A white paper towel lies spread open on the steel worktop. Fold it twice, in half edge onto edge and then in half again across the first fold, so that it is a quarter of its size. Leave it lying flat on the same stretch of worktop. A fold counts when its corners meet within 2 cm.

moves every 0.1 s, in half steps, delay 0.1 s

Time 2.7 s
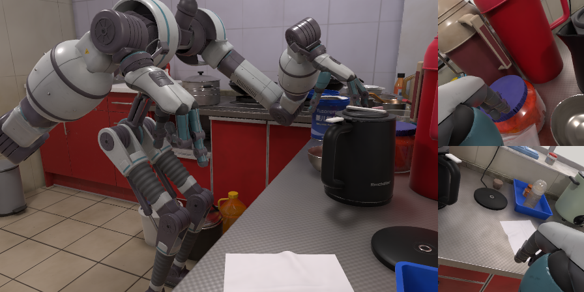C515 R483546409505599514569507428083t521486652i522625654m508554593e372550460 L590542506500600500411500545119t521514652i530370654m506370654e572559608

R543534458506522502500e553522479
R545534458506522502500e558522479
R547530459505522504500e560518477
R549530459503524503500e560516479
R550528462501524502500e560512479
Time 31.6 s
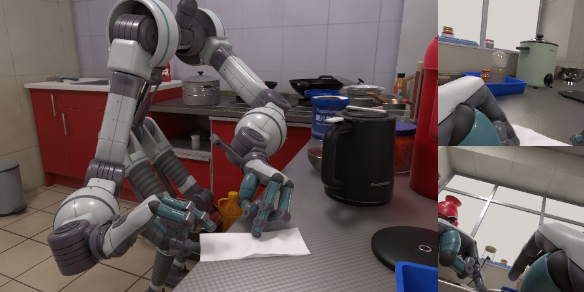C515 R492578385594534492531408477020t522530653i523586655m509555593e409595500 L518579391472567431432537563000t529445600i526440654m508446593e547550556

R499500496
hold
hold
R505500495500482500500t500501500i500499500 L500500500
R508502492500468500500t500505500i500495500
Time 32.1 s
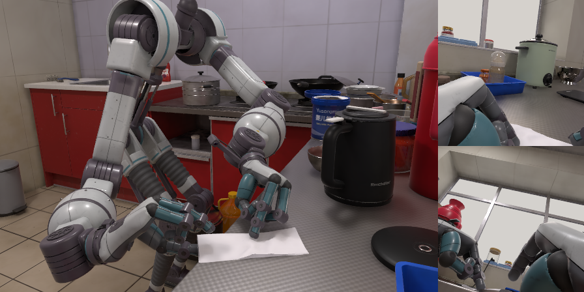C515 R491578384594534495532408479020t522530653i523586655m509555593e408593497 L517579391472567431432537563000t529445600i526440654m508446593e547550556

R507500491500474500500
R502502501501492502500i500495500e491490481
R498496514499508504500t500503500i501495500 L499500502500502500500
R497494524498520506500t500503500i501495500 L501500502500506500500
R498494531500530508500t500503500i501495500 L502502501500508500500
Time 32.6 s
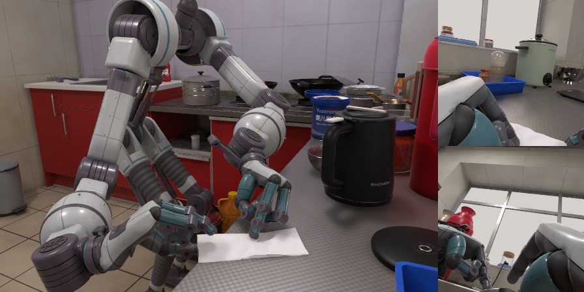C515 R492578384593535506536408483011t522535653i524579655m509555593e406591492 L517579391472567431432537564000t529445600i526440654m508446593e548549556

R500488531501534513500t499504500i500495500 L504502499500510500500
R500484531502532517500t499504500i500495500 L502500499500510500500
R503478528502528521500t499504500i500495500 L502500499500510500500
R507472521503524526500t500504500i500495500e427482525 L501500498500508500500
R511466513505520526500t500504500i500495500e412464496 L502500501500508500500
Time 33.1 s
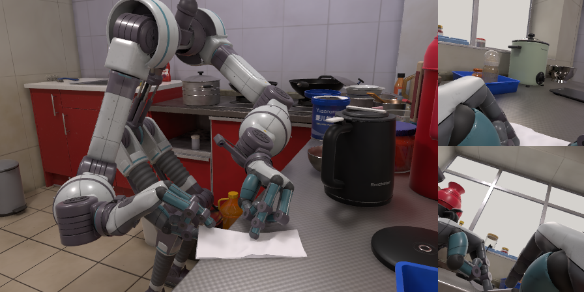C515 R492575391585549483543415470002t521541653i524572655m509555593e394593508 L518579391466567434438537569000t529445600i526439654m508446593e551546556

R517460507506512531500t501504500i501495500e403444459
R520460501507508533500t500504500i501494500
R524460494508504538500t500504500i501495499
R529464493510500540500t500504500i501495499
R531466492512498541500t500505500
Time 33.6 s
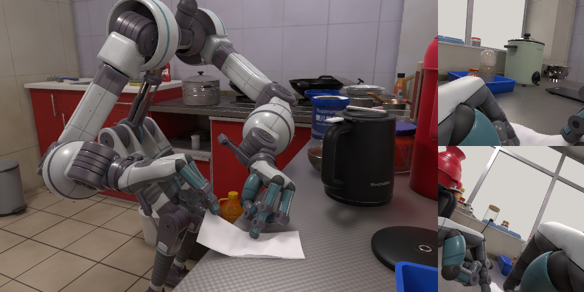C515 R497566391565573480563433461000t521546654i525565655m509555593e372574490 L518579391464567435440537571000t529445600i526439654m508446593e552545556

R532472490512500541500t500506500
R534474491512500541500t500505499i500498499
R534476491510500540500t500507498i500493498m500500499
R534480491510500540500t501511496i502489496m500499496
R536482489512500541500t501515496i502487496
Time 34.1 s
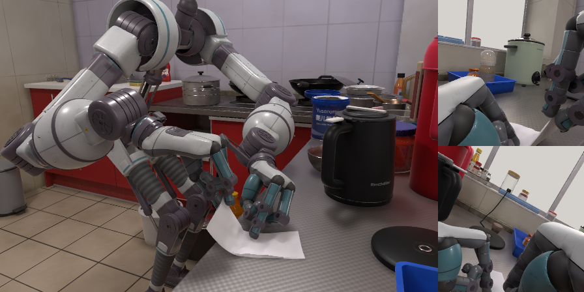C515 R503561390539592489581461456000t521546654i525565655m509555593e372559468 L518579391465567435440537571000t529445600i526439654m508446593e552545556

R538486490512500541500m500500496
R540490490512500541500t501513496m500500496
R542494491510498540500m500500496
R540494490510498538500m500500496e560374411
R529498492508500531500m500500496e554396434
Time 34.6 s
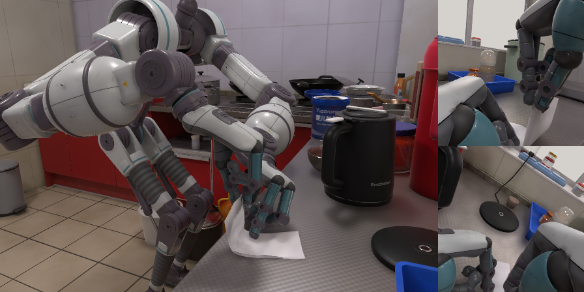C515 R512559387500600500589500454000t521548654i525566655m509554586e386525436 L518579391465567435440537571000t529445600i526439654m508446593e552545556

R520500495506500522500m500500496e541426457
R515502498506500516500m500500496e537454471 L500500500
R514500495504500516500e543488481
R516502494504500516500m500501498e555526488
R522504496505500518500e570552494
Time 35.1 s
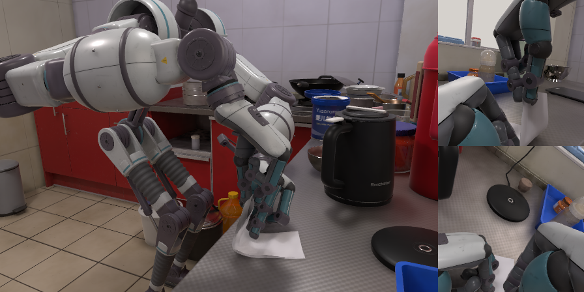C515 R516558386481598506586520453000t521548654i525566655m509554580e397516429 L518579391465567435440537571000t529445600i526439654m508446593e552545556

R524506496506500522500m500501499e584560496
R524504496506498524500e590554498
R524508496505498526500e589532493
R524508494505498526500e583514492
R518504497503500518500
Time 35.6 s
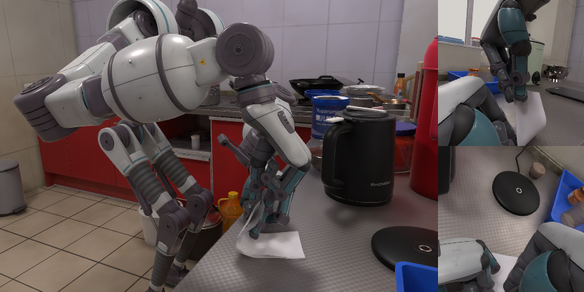C515 R520560385462592512580539456000t521548654i525566655m509556579e419526427 L518579391465567435440537571000t529445600i526439654m508446593e552545556

hold
R500500500499500502500
L498500499
hold
R500500500 L500502500
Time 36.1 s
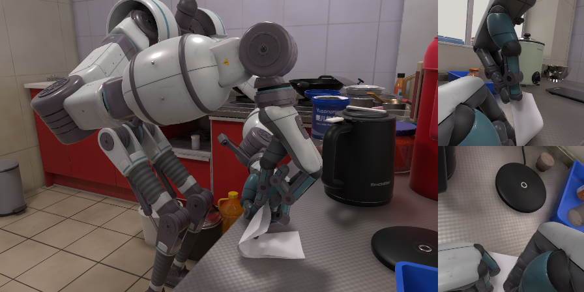C515 R521560384456589513578545456000t521548654i525566655m509556579e422526426 L518579391465567435440537571000t529445600i526440654m508446593e552545556

L500500500
hold
hold
hold
hold
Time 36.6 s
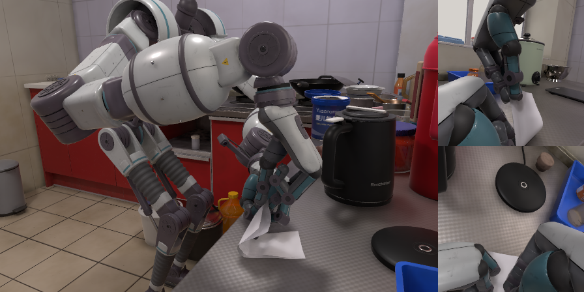C515 R521560384457589513578545456000t521548654i525566655m509556579e422526426 L518579391464567435440537571000t529445600i526439654m508446593e552545556

hold
hold
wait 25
R501502498
R499502496t501507497i501493497m500499503
R496504491t501498499i500503499m500498509
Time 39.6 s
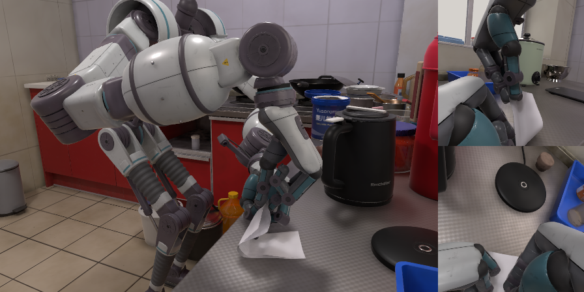C515 R521560384457589513578545456000t521548654i525566655m509556579e422526427 L518579391464567435440537571000t529445600i526439654m508446593e552545556

R494504484t501492499i499510499m500501510
R490508476t501491500i499511500m500501509
R490510470t500493500m500500506
R490512470i499503500m500500502
R491510473t500503500i500498500m500499502
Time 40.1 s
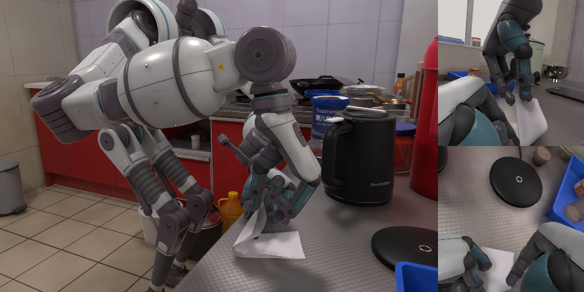C515 R519562379457589513578545456006t522539653i524577655m509555592e422526426 L518579391464567435440537571000t529445600i526439654m508446593e552545556

R491508481t500505500i501495500m500500501
R494504486
Rt500504500i501495500
Rt500504500i500495500
R507498506499496504500i500495500
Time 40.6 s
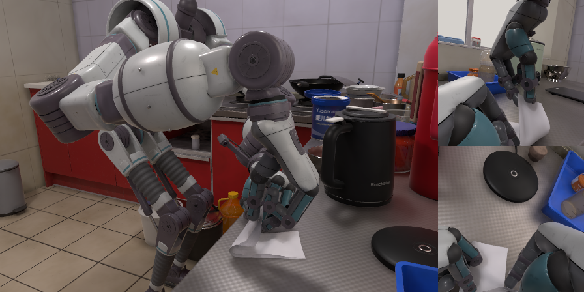C515 R518563375457589513578545456000t522545653i525571655m509554593e422526426 L518579391464567435440537571000t529445600i526439654m508446593e552545556

R512496510500494506500t499504500i500495500
R519494514503490511500t500504500i501495499
R521494514503488511500t500504500i501494499
R524496517503488513500t500505500
R522496517503488513500t500506500
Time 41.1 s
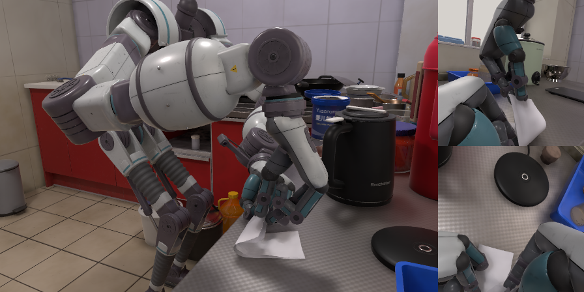C515 R521562378448585511577552464000t521548654i525567656m509555593e430527426 L518579391464567435440537571000t529445600i526439654m508446593e552545556

R520498516501490513500t500505499
R515500513502492509500t500509497i501490497m500500498
R509500507501496504500t501513496i502486496m500499496
hold
Rt501514496m500500496
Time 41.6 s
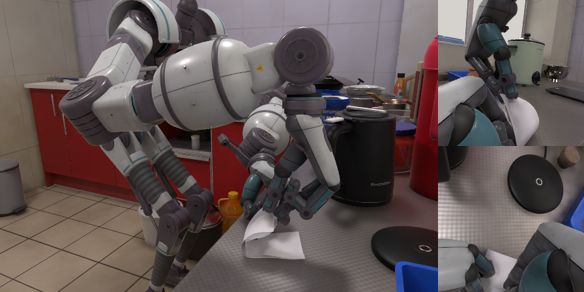C515 R524562380442581509576557468000t521549654i525567656m509554590e436527426 L518579391464567435440537571000t529445600i526439654m508446593e552545556

R500500500m500500496
Rm500500496
Rm500500496
Rm500500496
Rm500500496
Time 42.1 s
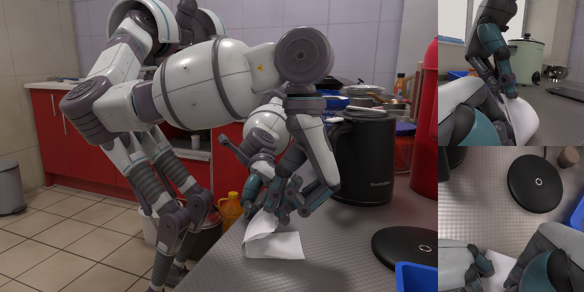C515 R525562380442581509576557468000t521549654i525567656m509554583e436527426 L518579391464567435440537571000t529445600i526439654m508446593e552545556

Rm500500496
Rm500501497
hold
Rm500502499
Rm500501499
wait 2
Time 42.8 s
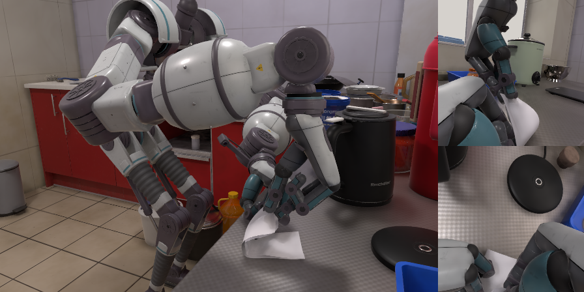C515 R524562380442581509576557468000t521549654i525567656m509556579e436527426 L518579391464567435440537571000t529445600i526439654m508446593e552545556

hold
hold
hold
hold
hold
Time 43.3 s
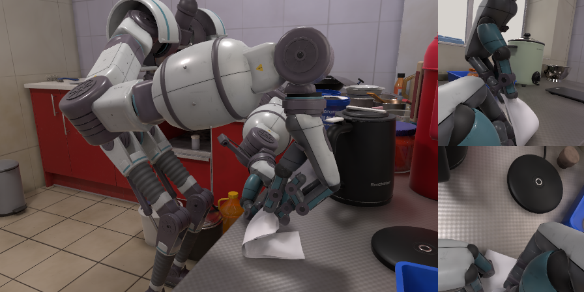C515 R524562380442581509576557468000t521549654i525567656m509556578e436527426 L518579391464567435440537571000t529445600i526439654m508446593e552545556

hold
hold
hold
hold
hold
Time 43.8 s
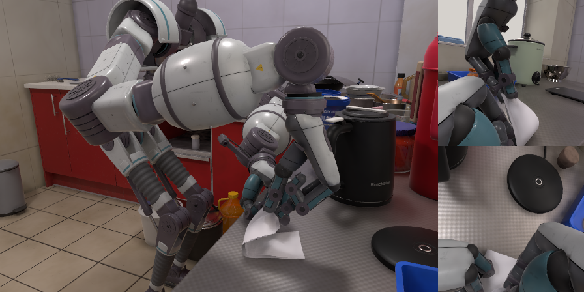C515 R524562380442581509576557468000t521549654i525567656m509556578e436527426 L518579391464567435440537571000t529445600i526439654m508446593e552545556

hold
hold
hold
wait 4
R500506500
R499512498t501508497i502490497m500499503
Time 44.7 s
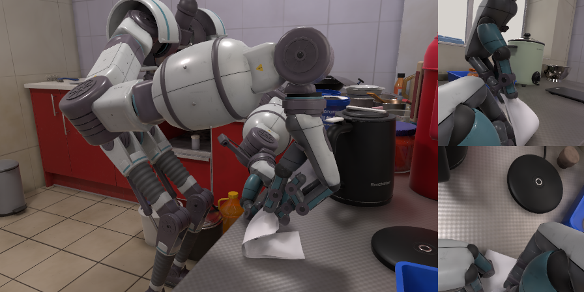C515 R524562380442581509576557468000t521549654i525567656m509556578e436527426 L518579391464567435440537571000t529445600i526439654m508446593e552545556

R499516496t500499498i500500499m500500507
R500514494t500492499i499509500m500499513
R498512493t500492499i498513500
R495510495t500502500i500500501m500499507
R492504498t500505500i501494500
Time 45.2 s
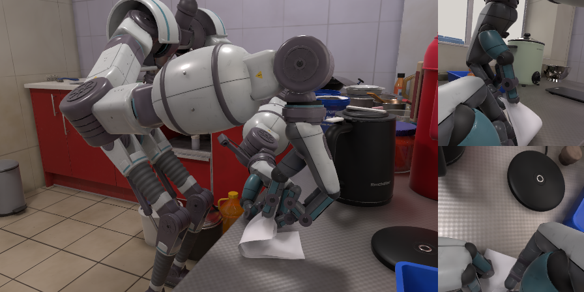C515 R524565379442581509576557468001t521543653i524574655m509554590e436528426 L518579391464567435440537571000t529445600i526439654m508446593e552545556

R494498500i501491499m500500501
R496496501t500505500i501492498
Ri501493498
Rt500504500i501494499 L502494501
R500500500499500502500i501496499 L503486503
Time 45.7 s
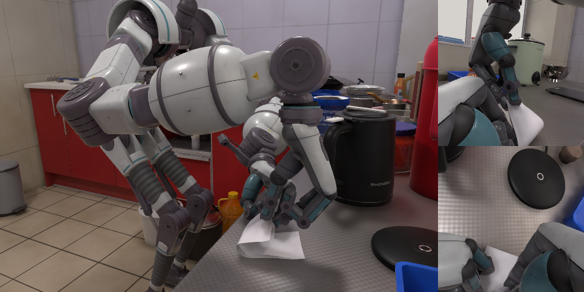C515 R523565379442581509576557468000t521548654i525567656m509554593e435528426 L518579391464567435440537571000t529445600i526439654m508446593e552545556

R504500501500500506500t501505498i501494498 L510482509500498500500
R508500502501500513500t501510497i502490497m500500497 L516484517500494500500e519496515
R516502502503502518500t501512496i502487496m500499496 L514484531500488500500
R522506504504502522500 L506482539500480500500
R526510505503504526500m500500496 L495480540500474500500
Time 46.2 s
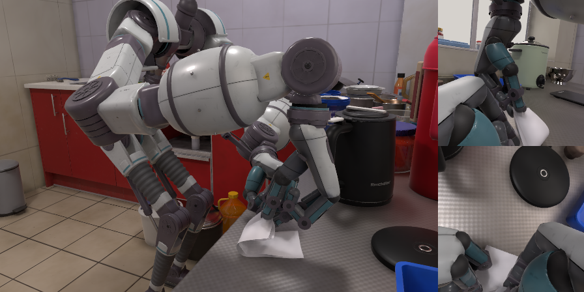C515 R525565379435575511569565469000t522548654i525566655m509554590e444528427 L521575396468567433436537567000t529445600i526439654m508446593e555547561

R526514505503504528500t501513496m500500496 L491480533500472500500e483534516
R526518503503504528500m500500496e578484509 L487484523500472500500e486514498
R526522503503504526500m500500496e569476507 L489488511500474500500e490496485
R520522501501504519500m500500496e554482507 L491494504500480500500e490494483
R515518500501502513500m500500496 L494498500501488498500e487500486
